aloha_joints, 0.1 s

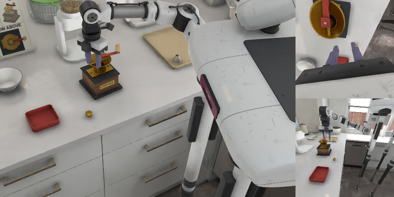R joints -12 105 -83 86 104 -98 -35, 549 461 191, 0 0 -100, -71 -70 0, 38. Torso joints 681. Camera -622 502 1116, 71 -16 -69, -18 -98 5
[-0.208, 1.827, -1.449, 1.494, 1.817, -1.713, -0.616, 0.34, 0.681]

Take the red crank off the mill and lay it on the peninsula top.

[-0.163, 1.843, -1.457, 1.413, 1.822, -1.725, -0.527, 0.34, 0.679]
